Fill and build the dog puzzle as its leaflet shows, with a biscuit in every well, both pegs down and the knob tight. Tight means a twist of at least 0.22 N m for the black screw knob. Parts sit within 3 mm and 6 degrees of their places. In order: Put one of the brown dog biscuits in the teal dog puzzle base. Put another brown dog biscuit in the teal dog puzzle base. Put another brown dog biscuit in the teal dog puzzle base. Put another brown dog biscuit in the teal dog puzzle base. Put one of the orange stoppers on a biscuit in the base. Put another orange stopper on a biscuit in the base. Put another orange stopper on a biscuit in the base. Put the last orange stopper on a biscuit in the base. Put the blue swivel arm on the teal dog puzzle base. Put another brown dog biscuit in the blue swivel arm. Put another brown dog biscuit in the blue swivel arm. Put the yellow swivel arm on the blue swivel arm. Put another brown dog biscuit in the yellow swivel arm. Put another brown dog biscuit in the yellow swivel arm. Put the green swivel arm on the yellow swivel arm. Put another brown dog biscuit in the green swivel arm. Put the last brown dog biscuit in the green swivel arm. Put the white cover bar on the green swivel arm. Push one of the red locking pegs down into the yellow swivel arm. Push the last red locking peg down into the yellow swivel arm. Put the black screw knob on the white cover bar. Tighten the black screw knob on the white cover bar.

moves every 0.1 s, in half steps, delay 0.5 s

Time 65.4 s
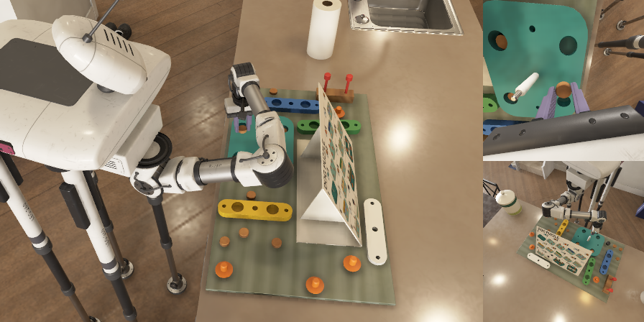C550 R506785530500600500402500478029e525728439

hold
hold
hold
R500504500
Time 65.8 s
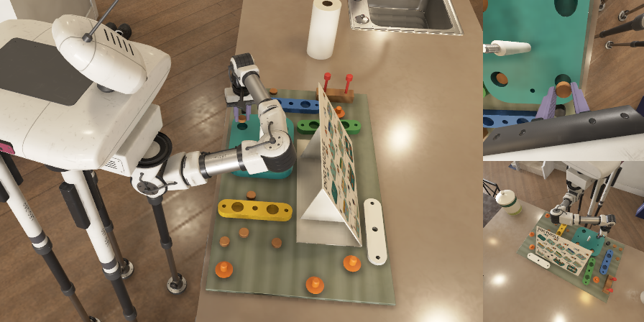C550 R506789544500600500402500481029e529733456

R500510500
R498516499
R498518499
R501518498
R501516498499502502500
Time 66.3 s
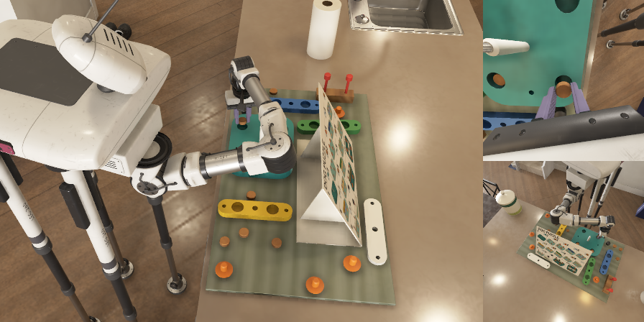C550 R506791544500600501402501481029e529734456

R501512498
R500508500500500500500
hold
hold
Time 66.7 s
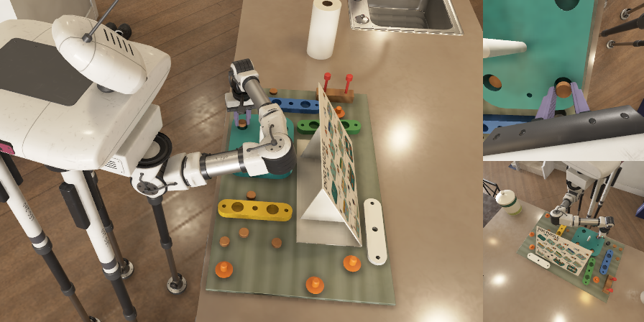C550 R506794544500600501402501481029e530735456

hold
R500502500500500500515
hold
hold
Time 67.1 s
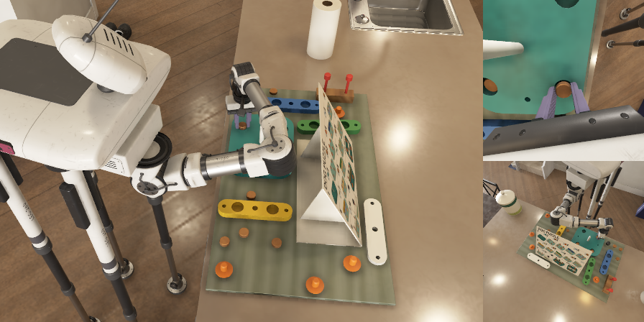C550 R507797543500600500402500481029e530737456

hold
hold
hold
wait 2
R496480498
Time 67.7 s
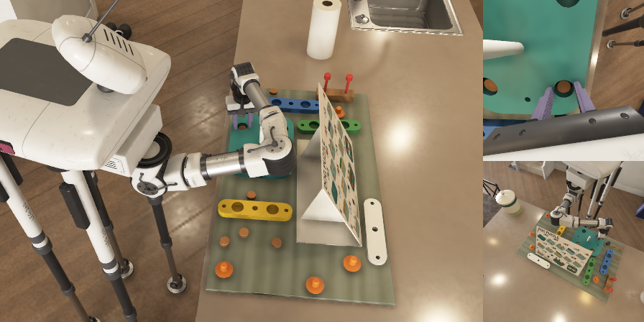C550 R507797543500600500402500481043e530737456

R496456495500498500500
R499438481500494500500
R500434462500494500500
R498456436500494500500
R496484414500494500500
R498498406499494502500
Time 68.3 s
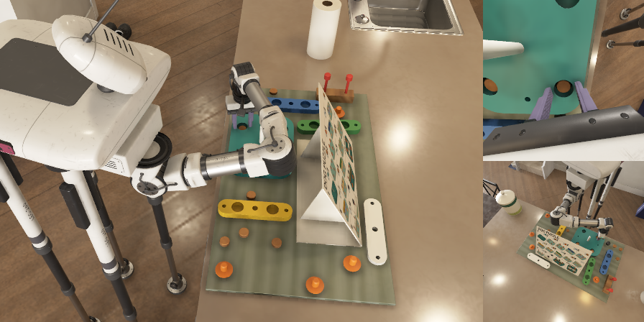C550 R506796543500600500402500481044e530736456

R500500407499494502505
R500498407e475524405
R501498403498496499500
R503500404498494499500
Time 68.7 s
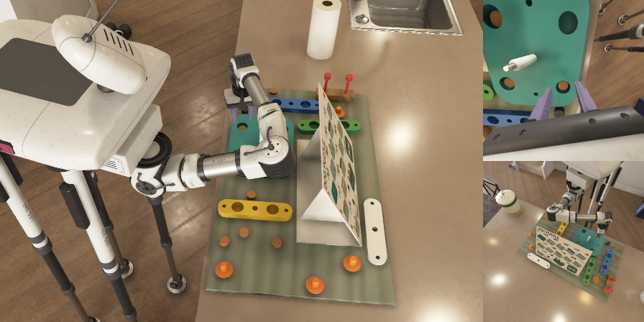C550 R506783535500600501403500477044e528731447

R503502404499494502497
R510506404499494502500e435518400
R521508405499494502500e422504404
R529508407498494499500e422510413
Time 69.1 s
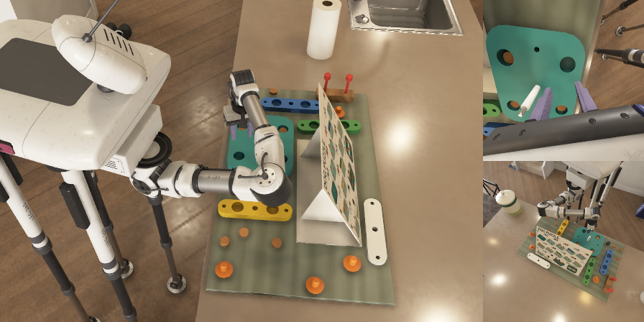C550 R506783517500600501404500473044e523734426

R532508410498496499500e416502424
R532508410500496500500e417504435
R532508410499494502500e422516443
R533508411498494499504e420500451
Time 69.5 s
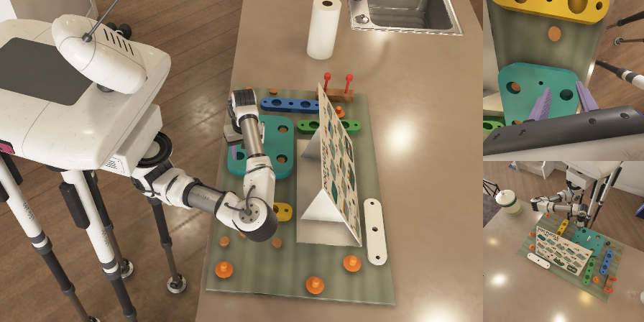C550 R507783493500600501405500469046e512740404

R536510411498496499500e422502459
R535508412498496499500e432510466
R533510413500494500500e431496472
R535508412500494500500e436492480
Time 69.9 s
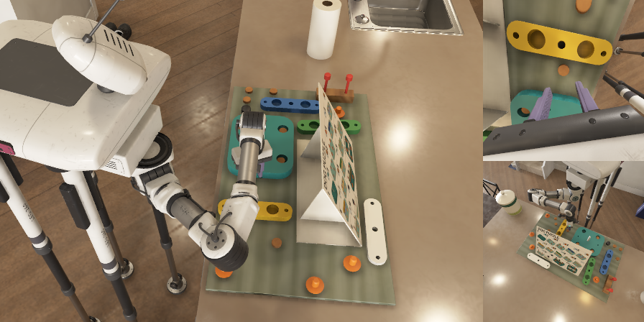C550 R514785473500600501406500465046e494741386

R534510410498494499500e449510482
R535516412
R533524420500496500500
R521546452500496500503
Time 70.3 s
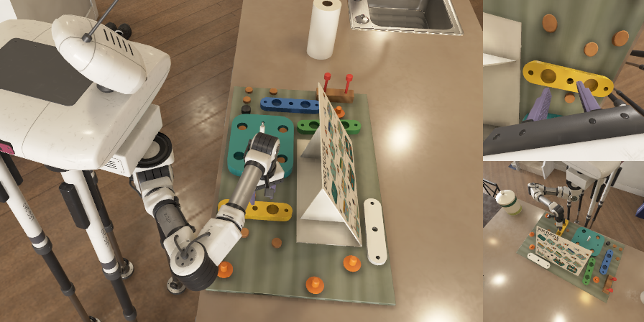C550 R522787454500600501408500462050e478744376

R509562482
R503560499
R500544500498500499497
R500522500
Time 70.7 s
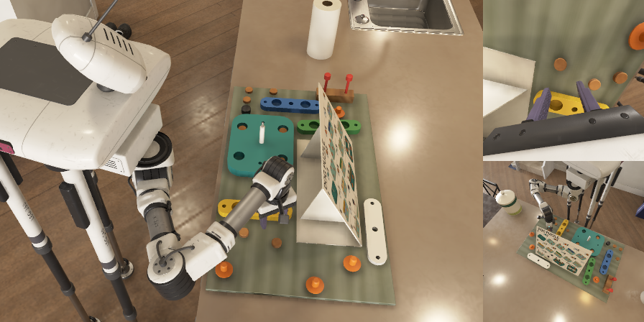C550 R530789434500600501409500458050e466745372

R500506500
hold
hold
hold
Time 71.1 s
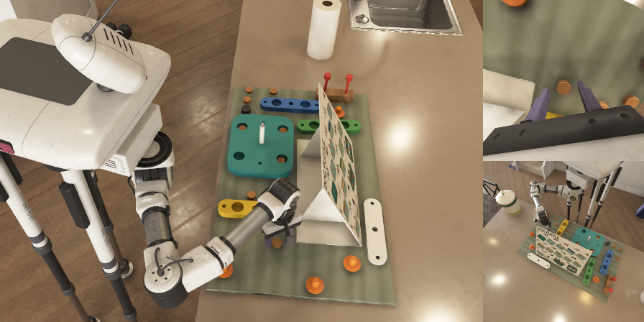C550 R533801428499600501410500456053e463752370

hold
R500500500500500500497
hold
R500500500500500500497
hold
R500500500500500500497
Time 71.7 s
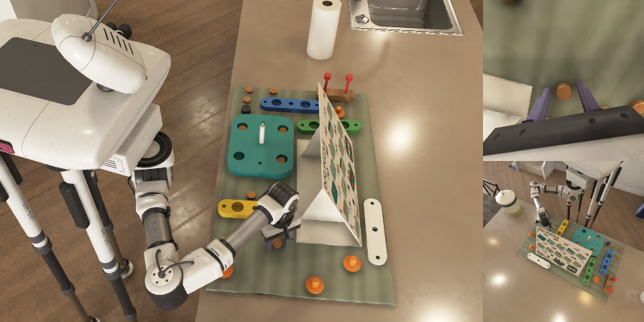C550 R533804428500600500410500456050e463753370

hold
R500500500500500500497
hold
R500500500500500500497
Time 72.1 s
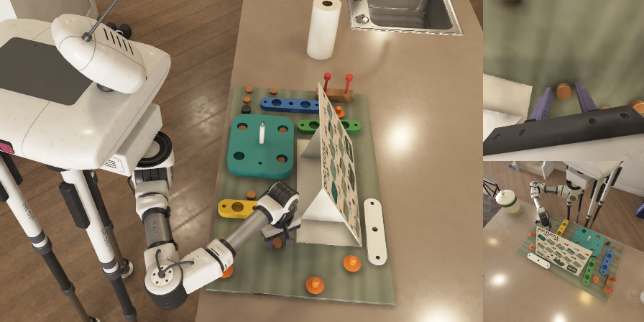C550 R533804428500600500410500456044e463753370

hold
R500500500500500500497
hold
R500500500500500500497
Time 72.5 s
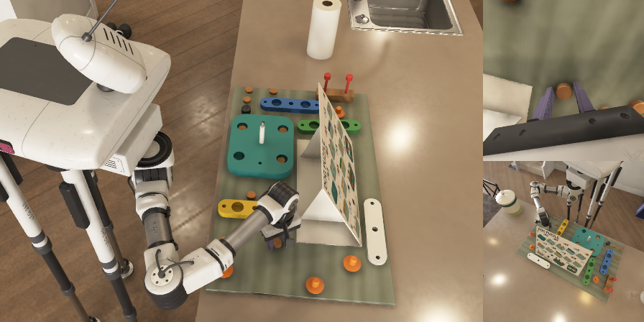C550 R533804428500600500410500456038e463753370

hold
R500500500500500500497
hold
hold
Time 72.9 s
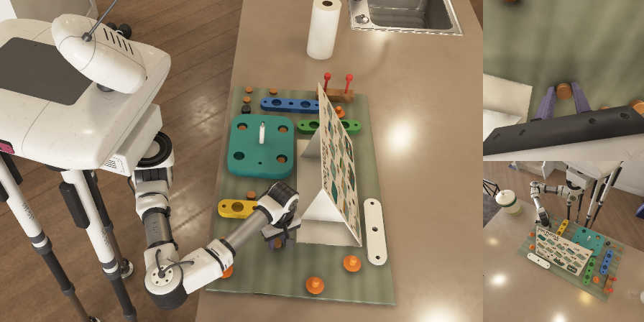C550 R533804428500600500410500456032e463753370

hold
R499478502500502500500
R495456504
R492436511500504500500
R490428524500506500500
R484446552500506500500
R474474579500504500500
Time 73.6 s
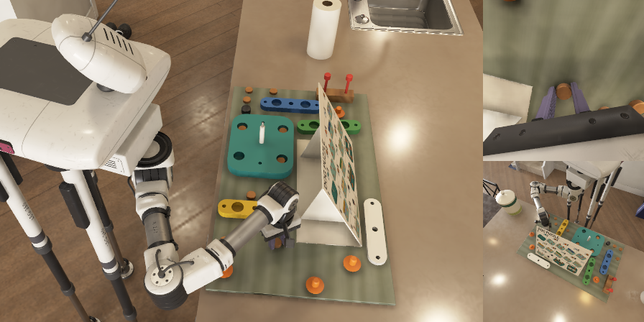C550 R533804428500600500410500456029e463753370

R468494590502504501500
R467500589502506501500
R468502590
R469502588500504500500
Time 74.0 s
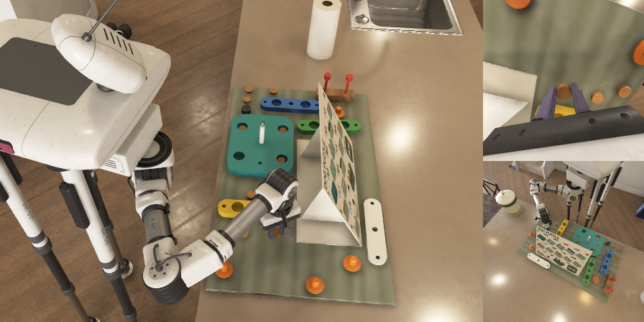C550 R531791431500600500409500459029e464746371

R468500590500506500500
R468498590
R468498590502504501500
R471498589502506501500
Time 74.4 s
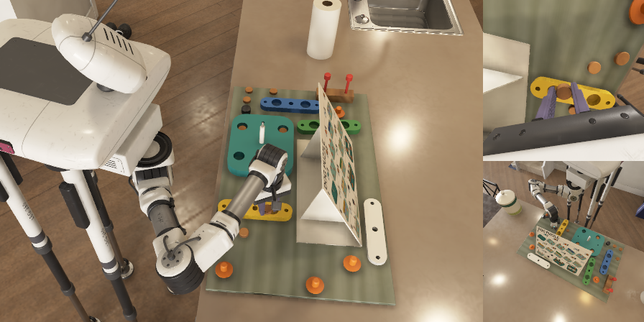C550 R524788449500600500407500463029e473740375

R470498591
R470500591502504501500e580500572
R468500590502506501500e579508578
R469502588e569494584
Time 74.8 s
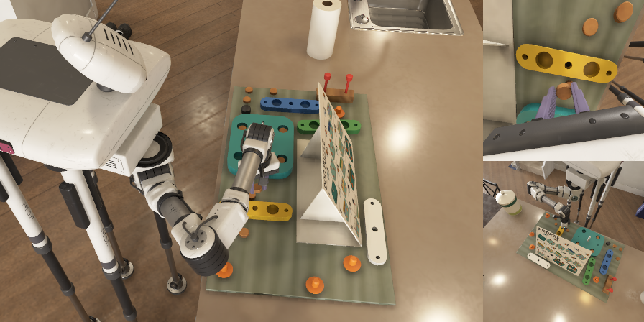C550 R517788468500600500406500466029e487733383

R472504583500504500500e566504585
R476510571500504500500e557516576
R486522543e535516546
R496528516
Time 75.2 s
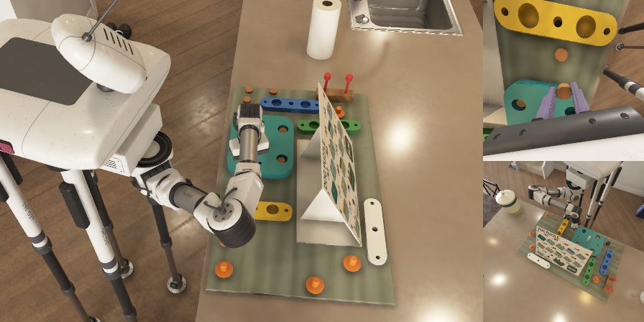C550 R510787488500600500405500469029e503729398

R499520502
hold
hold
hold
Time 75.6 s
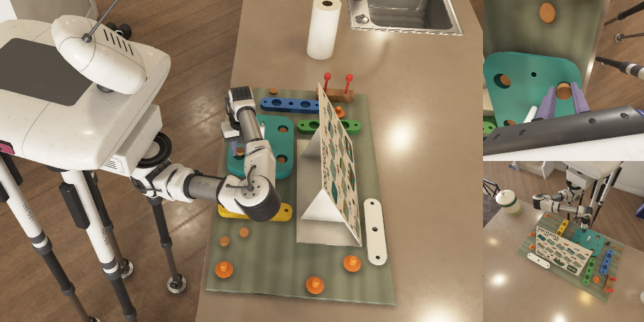C550 R504789506500600500404500472029e517729416

hold
R502508501
R502516501
R502518501
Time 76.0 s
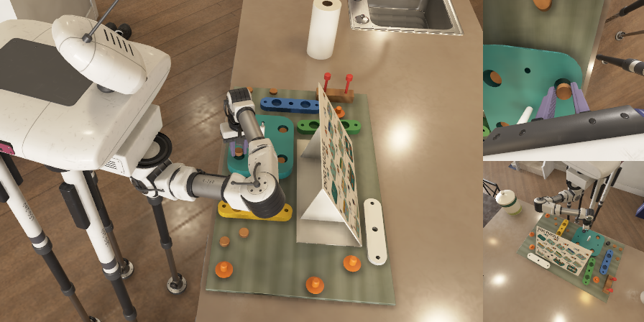C550 R504793508500600500404500472029e519731419

R502514501
R500508500
hold
hold
hold
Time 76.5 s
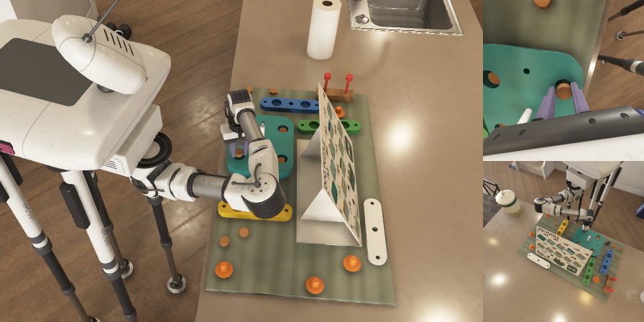C550 R504795508500600500404500472029e519732419

R500500500501500498515
hold
hold
hold
hold
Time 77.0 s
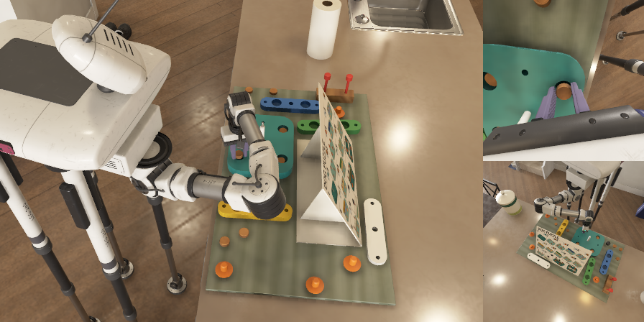C550 R504796508500600500404500472029e520733419

hold
hold
hold
R500476500500502500500
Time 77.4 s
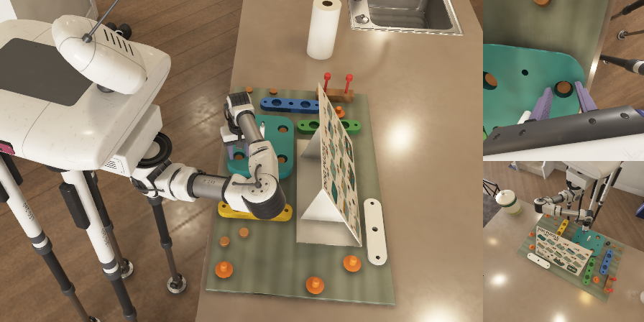C550 R504796508500600501404501472044e520733419

R500452496
R504436480500504500500
R510432460499504502500
R515452433499504502500
R520478411500504500500
R524492404500504500500
R524494404500504500500
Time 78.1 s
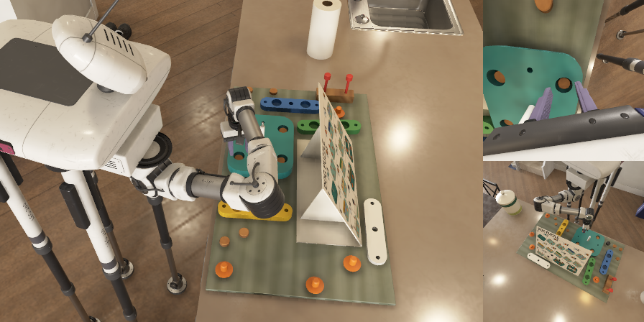C550 R504790507501600501404501473044e518730418

R524496404500504500500
R523498401497504501500e415522425
R521498400497504501500e405504436
R520496402498506499500e398490446
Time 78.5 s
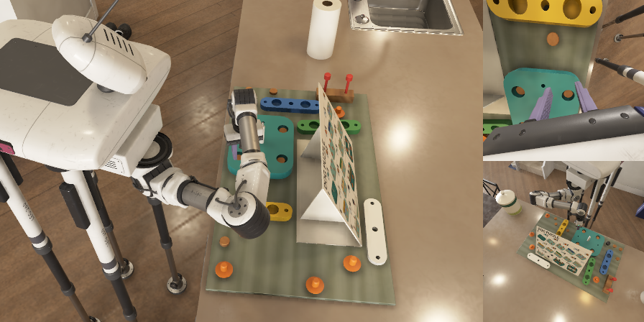C550 R508781491500600501403501477044e509731403

R520496402e399490455
R520496402500504500500e410500466
R519496404499504502500e411490475
R520494407498504499500e421492483
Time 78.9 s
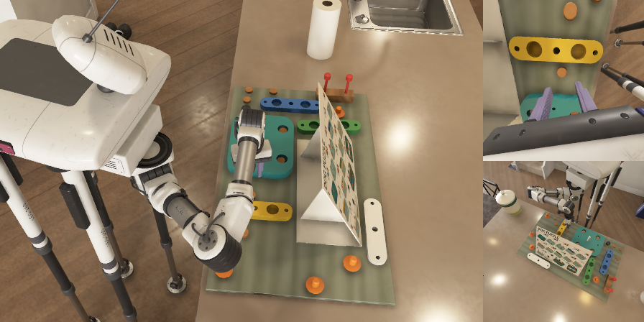C550 R513780470500600501402500480044e492738386

R520494407498504499500e435502486
R521494405500504500500e436488493
R520496402500506500500e441486496
R522494403
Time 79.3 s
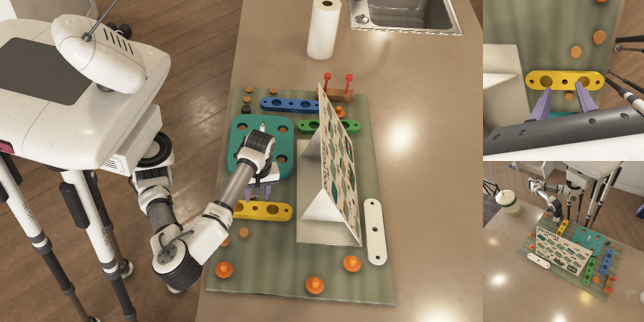C550 R518779449500600502401500483044e471737375

R528494404498504499500
R537498409497506501500e487490502
R554500420498506499500e509470509
R569500435498508499500e534478509
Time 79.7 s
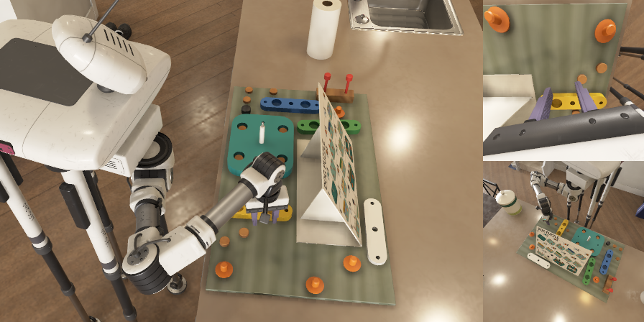C550 R523778428500600501401500486044e454736372

R581500446498508499500
R589500457500508500500
R594502468500510500500
R596504476498510499500
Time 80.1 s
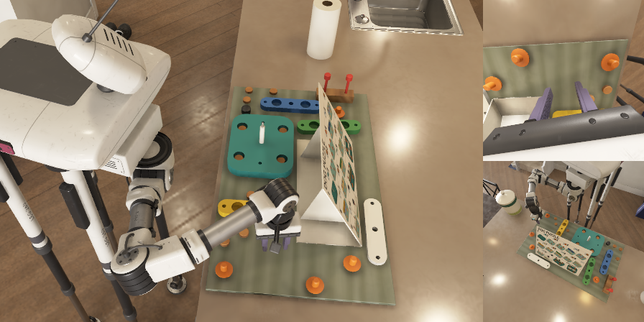C550 R528777409500600501401500489044e448736371

R598504486498508499500
R600504494498508499500
R601506511499510497500
R595508526499510497500
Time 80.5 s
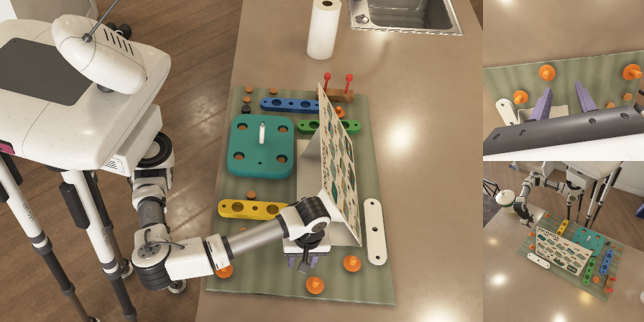C550 R547777396499600502400499496044e459733373

R579514551
R562520576498502499500
R541528581
R522536569
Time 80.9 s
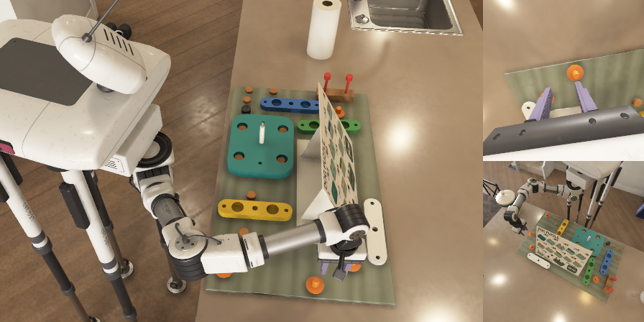C550 R568778393499600501400499503044e478734379

R510542541
R505538516
R503524504
hold
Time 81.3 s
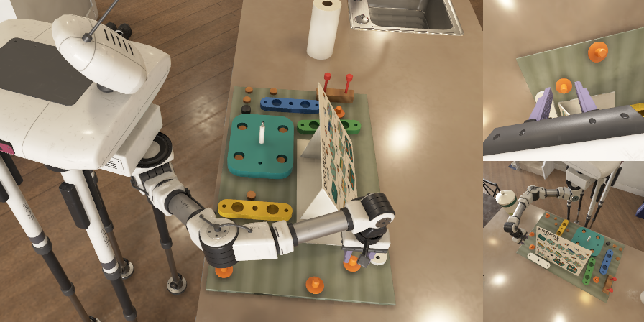C550 R584781405500600501400500507044e495736388

hold
hold
hold
R498518499500502500503
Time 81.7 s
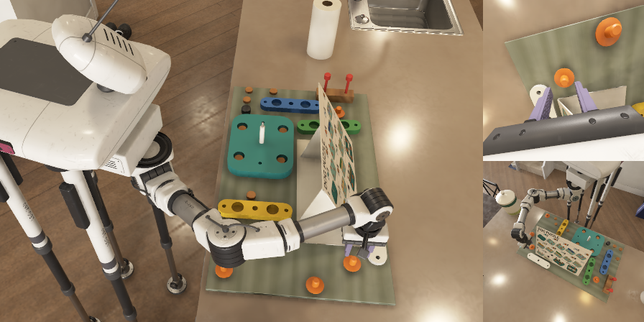C550 R586790412500600501400500507044e498739390

R496536500500502500497
R495546497
R496542498
R498526499500500500497
R498508499
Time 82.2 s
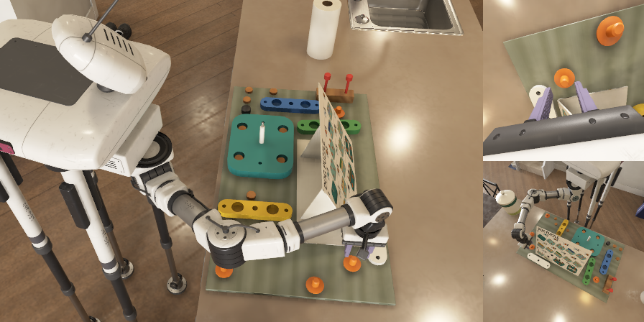C550 R586790412500600501400500507044e498740390

hold
hold
R500500500500500500497
hold
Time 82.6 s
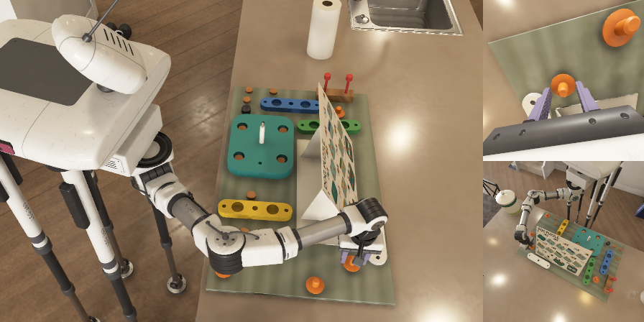C550 R585800412500600501400500508047e498744388

hold
hold
hold
R500500500500500500495
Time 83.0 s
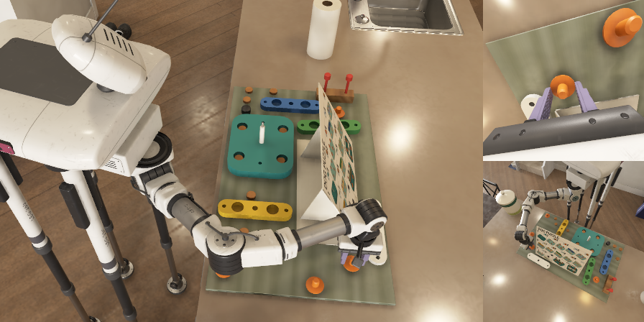C550 R585800412500600501400500508044e497744388

hold
R500500500500500500495
hold
R500500500500500500495
hold
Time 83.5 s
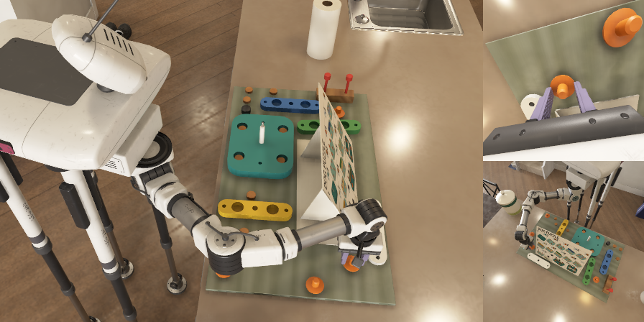C550 R585800412500600501400500508036e497744388

R501500498500500500495
hold
R500500500500500500495
hold
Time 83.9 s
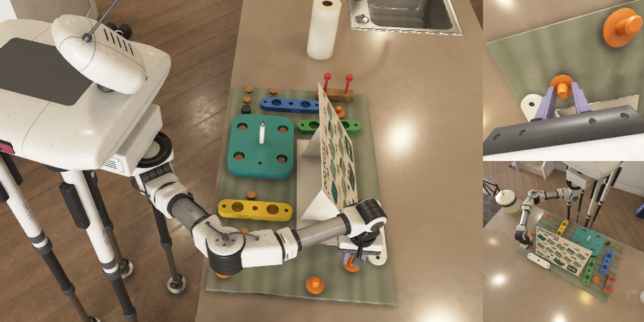C550 R585800412500600501400500508026e497744388

hold
R500500500500500500495
hold
hold
